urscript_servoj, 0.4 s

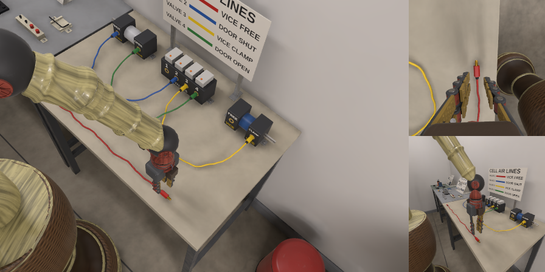R joints 60 9 34 103 0 34 53, 270 -419 76, 0 1 -100, -92 40 0, 30. Torso joints 249. Base. Camera -144 -573 1115, 52 6 -85, 28 -95 10
servoj([1.0546, 0.1569, 0.5916, 1.8055, 0.0044, 0.5898, 0.9213])
rq_move(197)
set_torso([0.249])
set_base([0.000, 0.000, 0.0000])

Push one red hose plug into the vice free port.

servoj([1.0553, 0.2238, 0.6336, 1.7803, 0.0045, 0.5069, 0.9202])
set_base([0.000, 0.000, 0.0002])
